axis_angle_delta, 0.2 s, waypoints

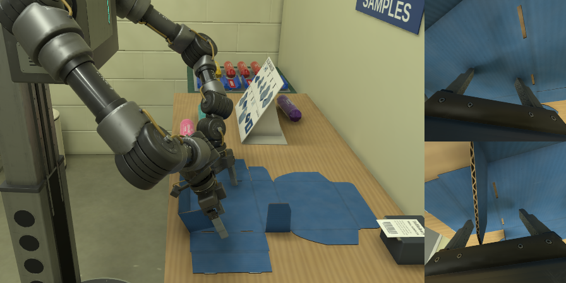R 468 -149 48, 41 3 -91, -9 100 0, 100. L 480 79 17, 27 -17 -95, 55 84 0, 90. Base. Camera 456 -1122 757, -2 90 -43, 100 3 3

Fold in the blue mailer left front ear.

right position: 1.1 0.1 -1.4; rotation: 0.15 0.99 -0.02 0.1
left position: -0.2 0.0 -0.8; rotation: 0.38 0.64 -0.67 0.8; gripper: 9.0
